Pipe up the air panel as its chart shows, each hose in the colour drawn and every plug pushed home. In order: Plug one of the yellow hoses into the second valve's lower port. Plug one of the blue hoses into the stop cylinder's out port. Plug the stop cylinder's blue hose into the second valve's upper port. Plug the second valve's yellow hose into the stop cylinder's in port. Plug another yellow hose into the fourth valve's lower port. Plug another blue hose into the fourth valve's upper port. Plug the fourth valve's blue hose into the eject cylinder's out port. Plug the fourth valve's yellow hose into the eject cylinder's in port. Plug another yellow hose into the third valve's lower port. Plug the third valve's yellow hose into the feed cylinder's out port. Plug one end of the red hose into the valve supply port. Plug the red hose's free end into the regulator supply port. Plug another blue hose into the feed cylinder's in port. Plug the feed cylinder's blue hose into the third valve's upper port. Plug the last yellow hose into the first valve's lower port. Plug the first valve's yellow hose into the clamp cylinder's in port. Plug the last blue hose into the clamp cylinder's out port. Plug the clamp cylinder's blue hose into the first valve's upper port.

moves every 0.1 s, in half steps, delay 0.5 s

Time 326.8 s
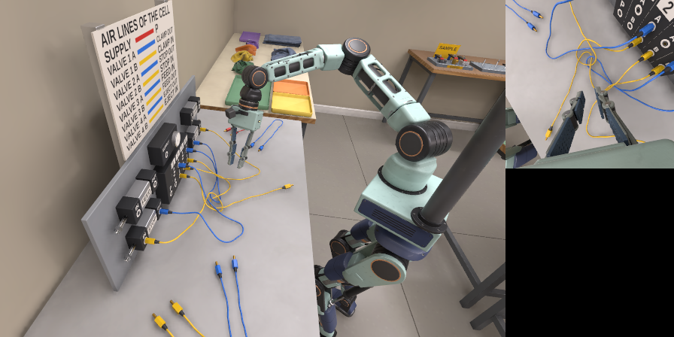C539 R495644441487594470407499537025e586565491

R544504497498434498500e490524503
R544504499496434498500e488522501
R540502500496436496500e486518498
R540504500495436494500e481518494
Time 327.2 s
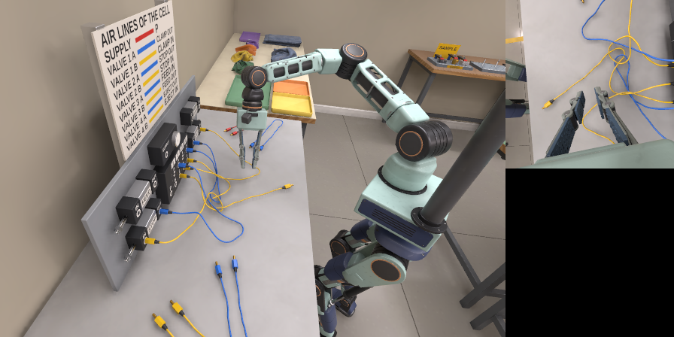C539 R506645441503595470401500489025e585569493

R538504500495436492500e479514490
R538502500495438490500e477514488
R538502500495438490500e472510485
R536502500495436490500e475478477
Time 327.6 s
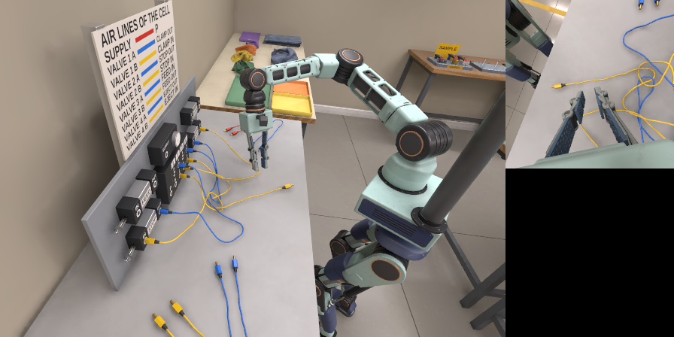C539 R516646440520594474421500438025e583575494

R538502502497436488500e476452466
R538502502499436488500e476462468
R538502502501436488500e478488478
R536502502501436490500e479482476
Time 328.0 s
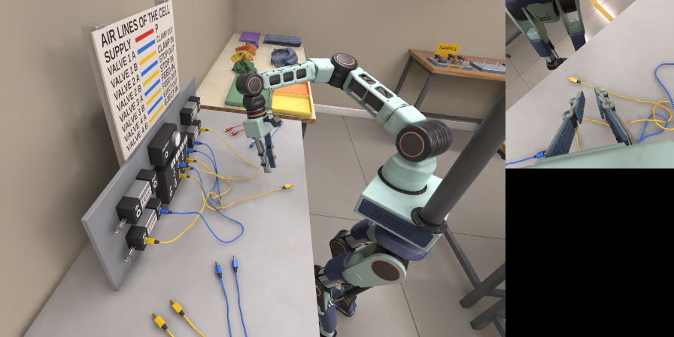C539 R524646440534592482453500412025e579577492

R534508500503440490500e483470472
R530528501503450492500
R522548502501462494500
R512552501500480496500
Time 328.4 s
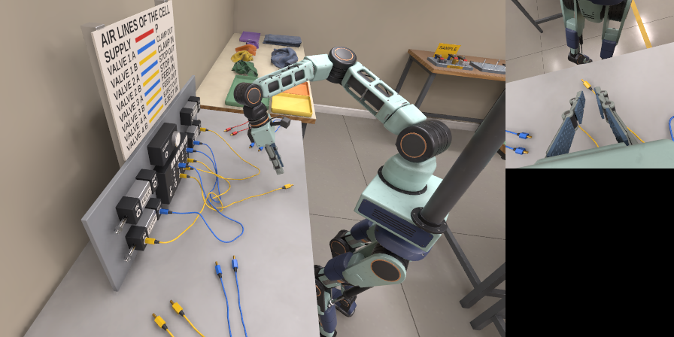C539 R532647441546589500500500400025e575571486

R504544500500492498500
R500524500
hold
hold
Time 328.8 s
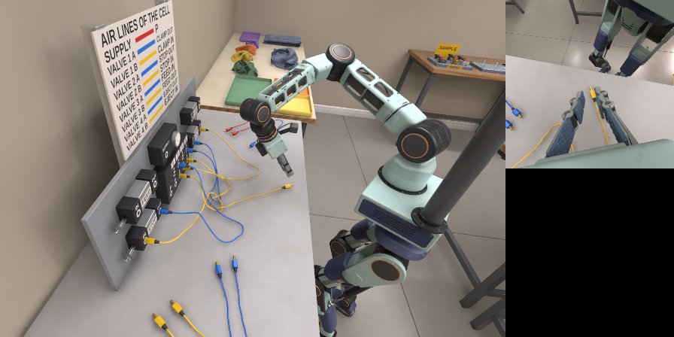C539 R539651441547585521541500409025e571568482

R498520498500504502500
R498540498500506502500e492528503
R498544500500506500500
R498538498500504500500
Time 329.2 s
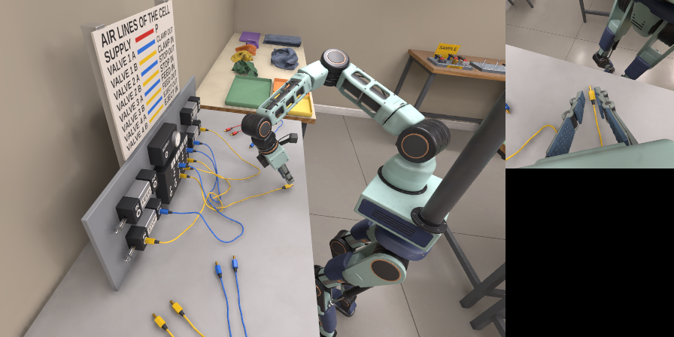C539 R540659441547585524546500411025e568572481

R498522498
R500512500
hold
hold
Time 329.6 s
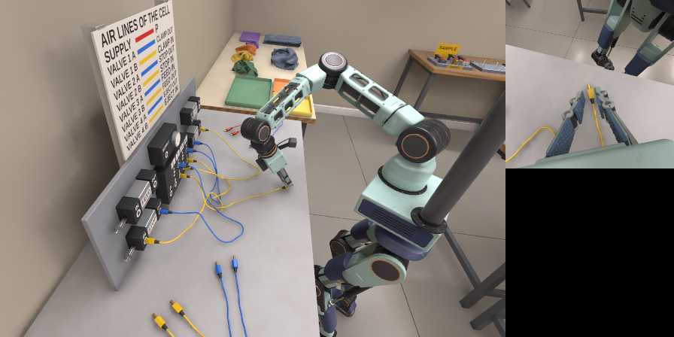C539 R540664441548585523544500410025e567575481

R500504500500502500490
R500504500500502502490
R500504500500500502490
R498502502500500500484
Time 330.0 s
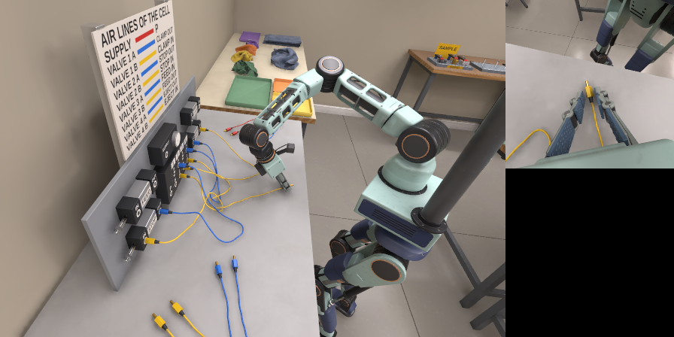C539 R539668441548585523543500410025e566578481

hold
R500502502
hold
hold
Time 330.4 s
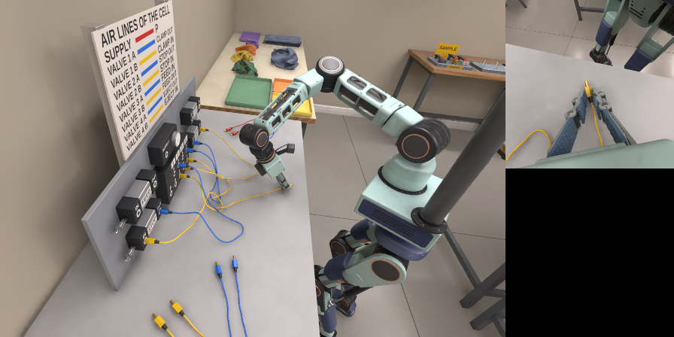C539 R540668440548585522542500409016e566578481

R498480500
R494454499500502502500
R489434489500518504500e512468501
R484428482498536504500e514470502
R479446476499550506500e517478506
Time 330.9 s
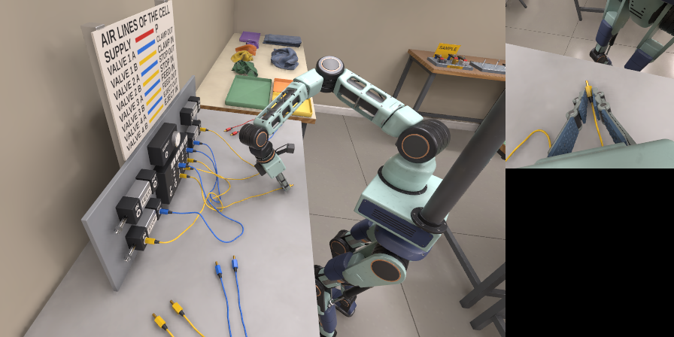C539 R539668441548585522542500409013e566578481

R479468472499558508500
R479482470499562510500
R477484472499564510500
R479484474501562510500
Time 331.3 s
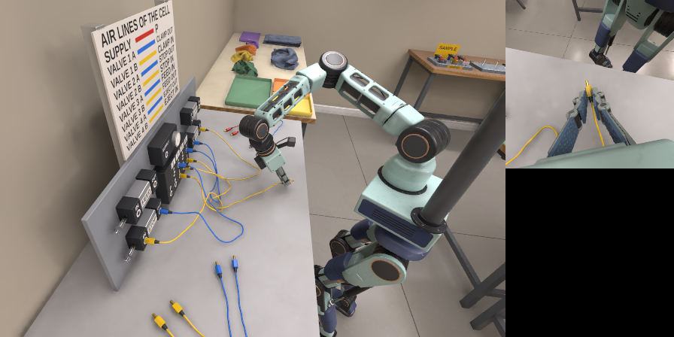C539 R538658439548586518534501406013e569572482

R477484472501564510500e530480515
R477484470503562510500e530480513
R477484472503564510500
R477482472505562508500
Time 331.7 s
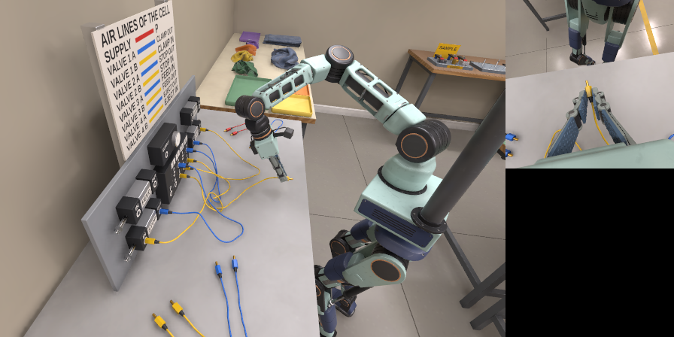C539 R534651434546589499496501400013e572569483

R475482473505562506500
R473482471507564505500
R471482471507564505500
R471482471504564504500e516458482
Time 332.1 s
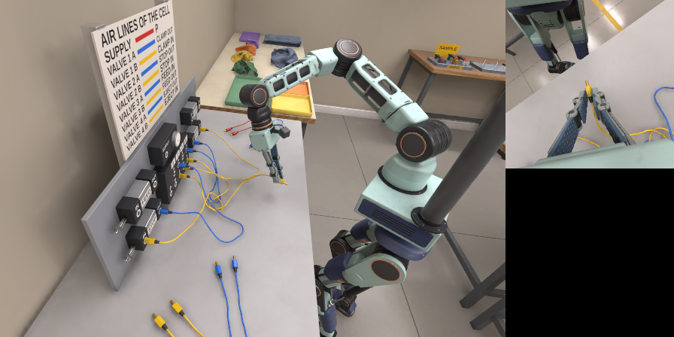C539 R529648428535592481451501413013e578564486

R469482471504564504500e514458478
R469480471504562502500
R467480469504564502500
R464480468502564500500
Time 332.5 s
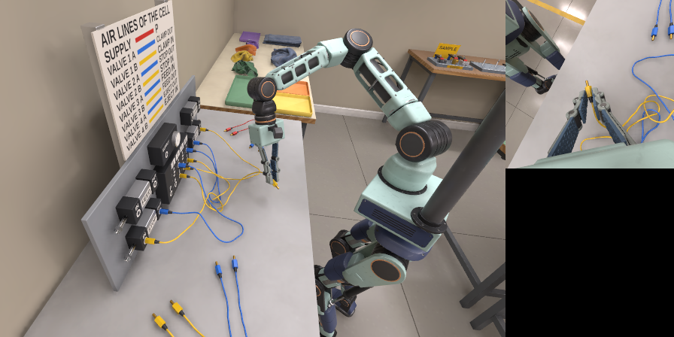C539 R523644422519594473417501445013e583555484

R462478468502564500500
R458478468500564502500
R456476467498564502500
R452476465496564502500
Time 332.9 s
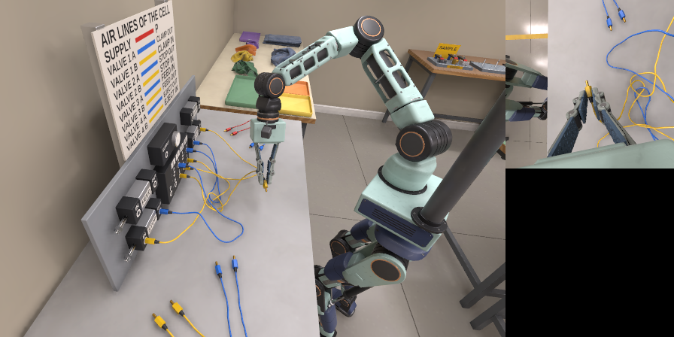C539 R515639414502596471400500495013e586543476

R448474463496562504500
R442472462495562509500e493468434
R437472460493562511500e495472432
R431472459492564515500e492474422
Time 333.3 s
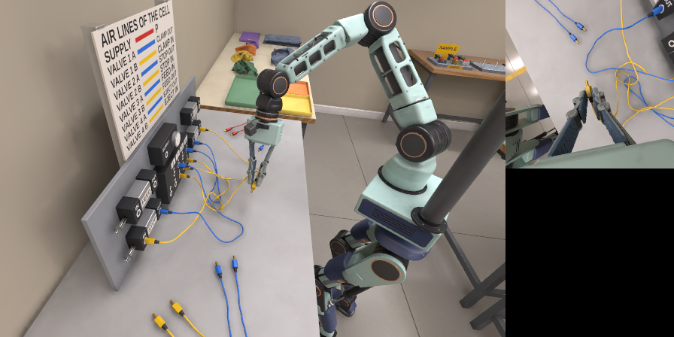C539 R507635407488596474410500543013e586532464

R429470457494564517500
R427468458496562519500
R427468458496560519500
R426476464498554518500
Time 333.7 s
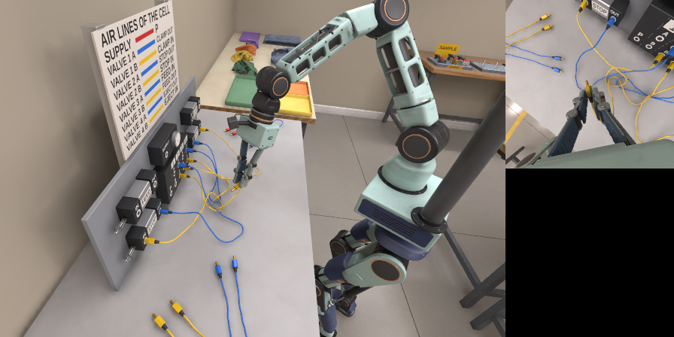C539 R497630400476595479434500575013e584527453

R423484472500546518500
R420502484501530512500
R424520500
R437522509500504502500
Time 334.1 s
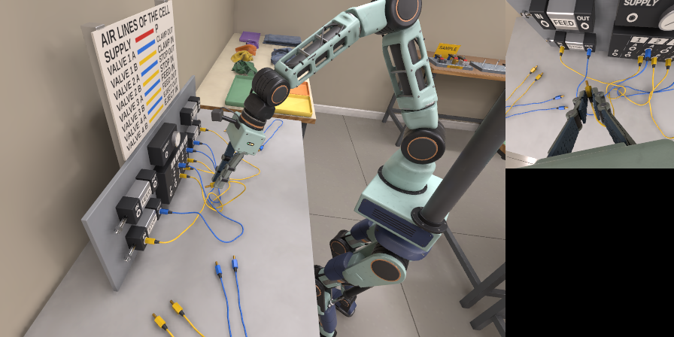C539 R480623390456590492481500598013e580523430

R457514509
R478506504
hold
hold
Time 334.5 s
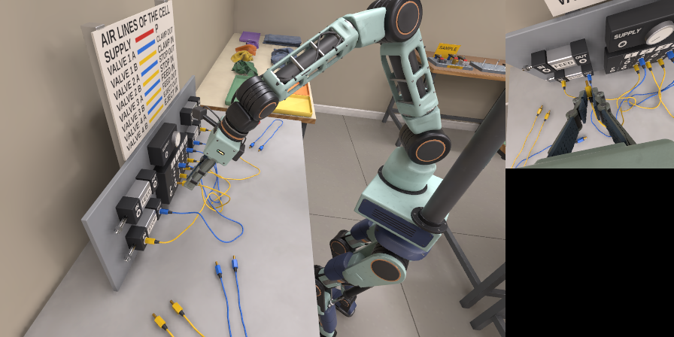C539 R465620384448585504508500600013e573526420

hold
R496502498500498502500
R490502497500498504500
R488502497500500504500
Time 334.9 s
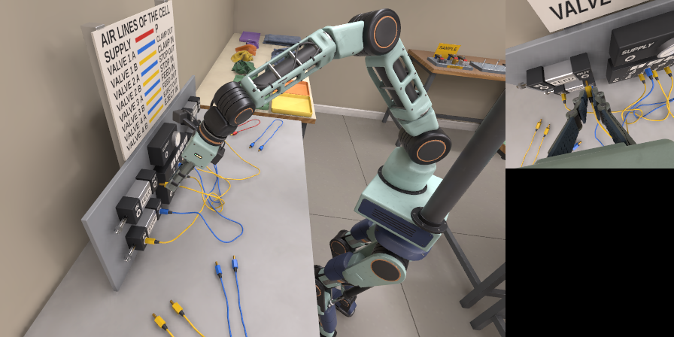C539 R455623386447585505510500599013e565533419

R486502502
R484500504
R484498504
R484498502500500502500
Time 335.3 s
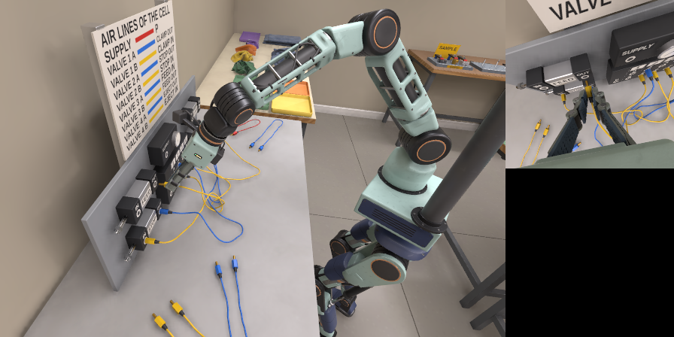C539 R454623386446584505509500600013e565533419

R480498502500500504500
R478498504
R478496504501498506500
R477498507
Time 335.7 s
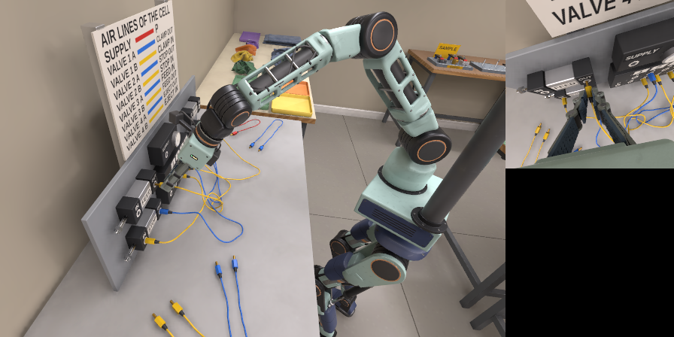C539 R452624386445584505510500600013e564535419

R477498507
R479498506
hold
hold
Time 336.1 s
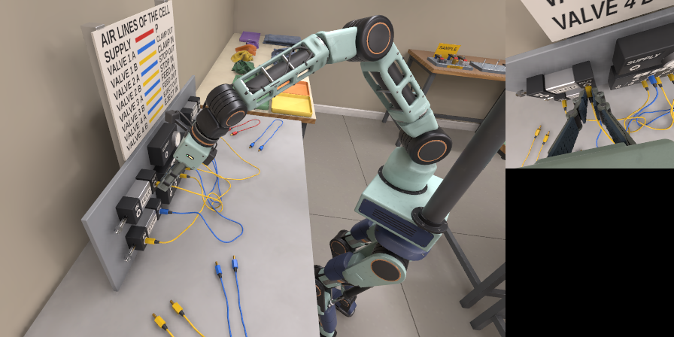C539 R450624386445584506510500600013e562536418

R488500503
R498500502
R500500502
R500500502500502502512
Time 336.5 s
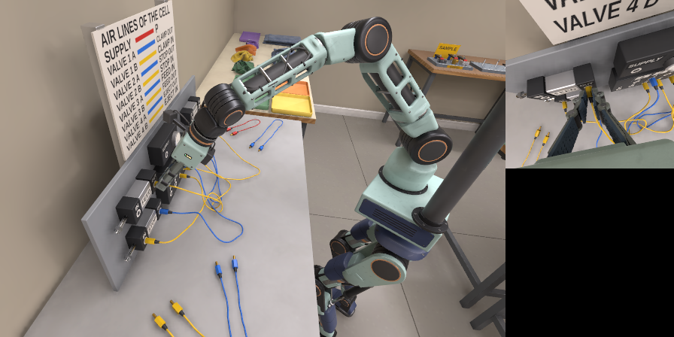C539 R448623386445583505509500600013e561537419

hold
hold
hold
R502496498
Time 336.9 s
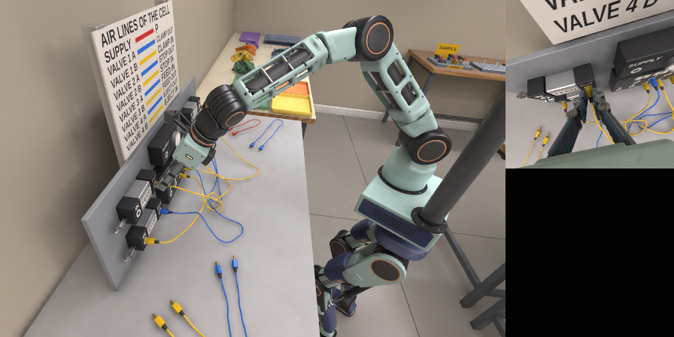C539 R449624386443582505509500600013e562536418

R514482497
R530466499
R550452515500498500500e547458523
R558452538500494500500
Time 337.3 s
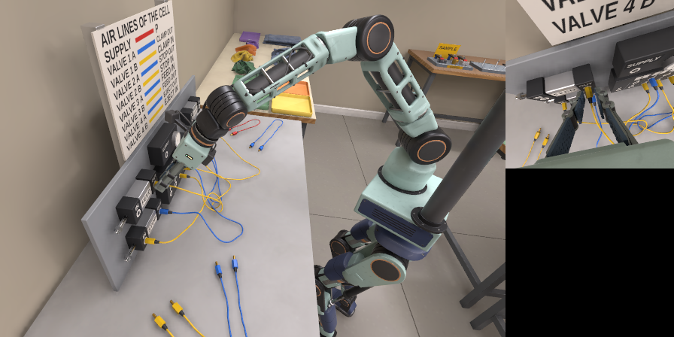C539 R448623386443582506510500600025e563536418

R550476571500492498500
R536506593500490498500
R526524606500488498500
R524526608500488498500
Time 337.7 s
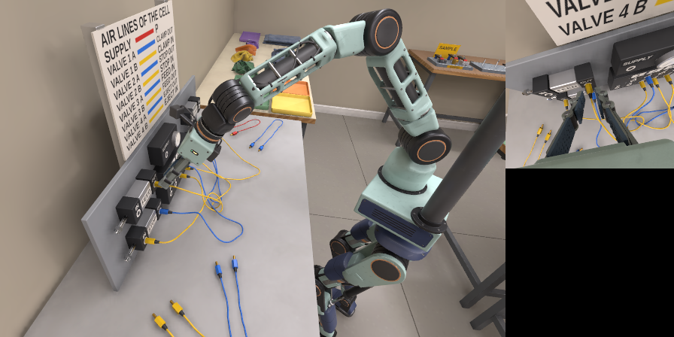C539 R453618386443582505509500600025e566533418

R524526606500488496500
R523526604500488496500
R524528608500488498500
R523528604500488498500e523520586
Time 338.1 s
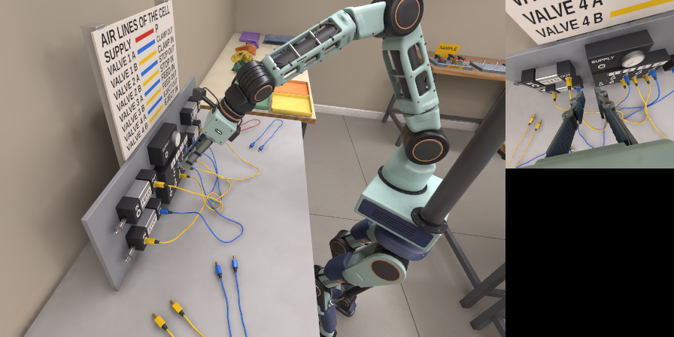C539 R463615402442582502503500600025e578524428

R526528606500488498500
R523526604500488498500
R523526604500488498500
R521526604500488500500
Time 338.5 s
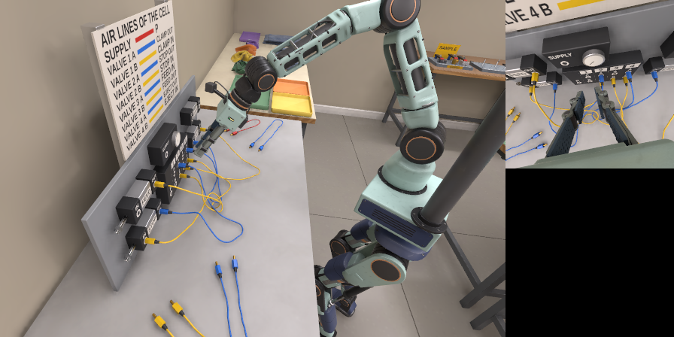C539 R468621425444583497494500600025e583523442

R521526604500488500500
R523526604500488498500
R523526604500488498500
R524528608500488500500e532564571
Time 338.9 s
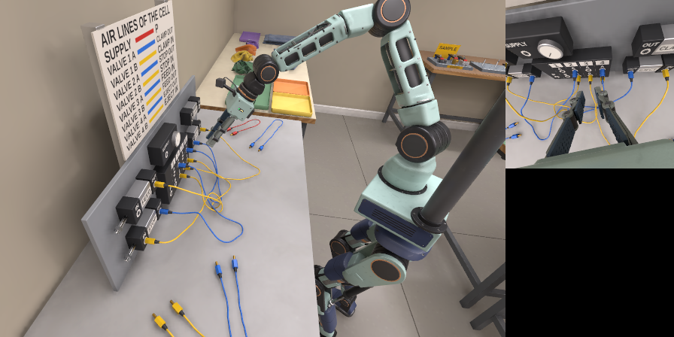C539 R473627448445583492485500599025e589528461

R523526604500490500500e529566565
R523526604502490500500
R521526604502488500500
R521526604500488498500
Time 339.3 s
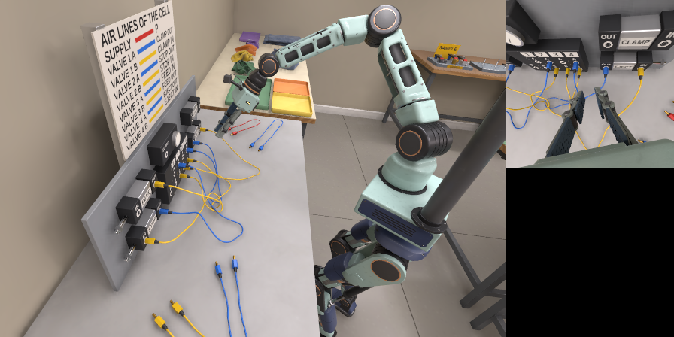C539 R478632471447584487476500597025e596539478

R524528608500488498500
R523528604502490500500
R521530604502490500500
R518532597502490500500
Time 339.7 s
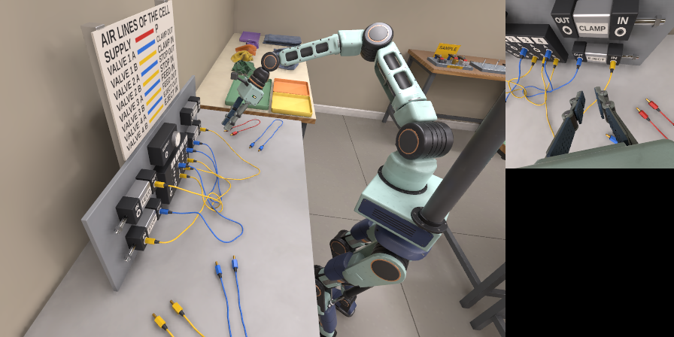C539 R483638494449584483468500595025e602552492

R514548575502492500500
R509558547502496500500
R505556524
R501540510502500500500
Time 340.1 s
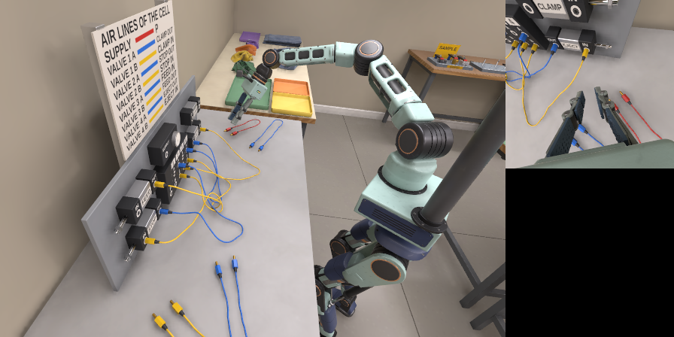C539 R488644517451584478459500591025e603567500

R500520502
hold
R500502500
Re502506502
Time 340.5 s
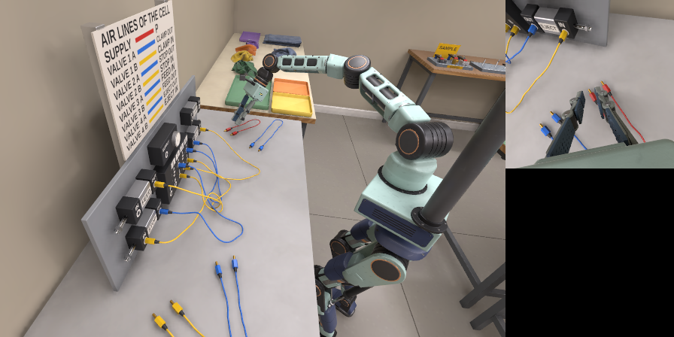C539 R491654532453585475454500589025e598581502

hold
hold
R496516496498494500504
R494534497498490498500
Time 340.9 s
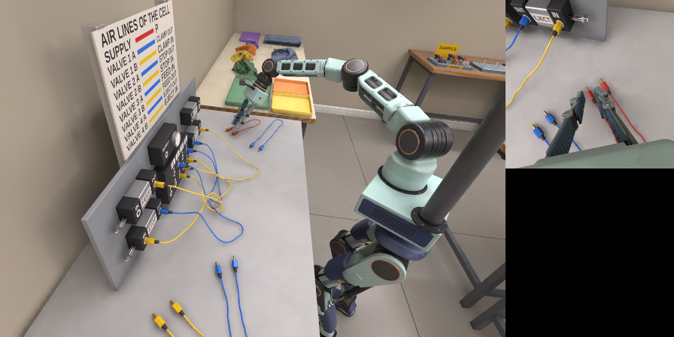C539 R491658532453585476454500589025e598584503

R492546497
R496542498500496500500
R500528498
R500514500
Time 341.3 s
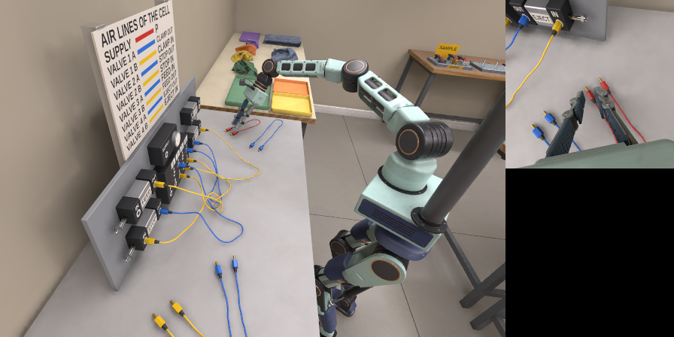C539 R491659532453585476454499589025e598584503

R500506500502502500471
hold
hold
hold
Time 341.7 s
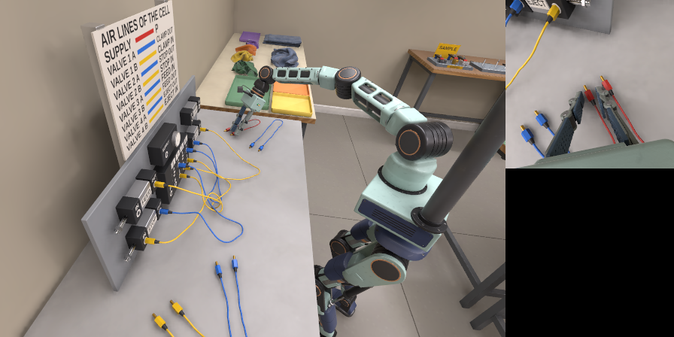C539 R490668532455585472449501586029e593591502

hold
hold
hold
hold
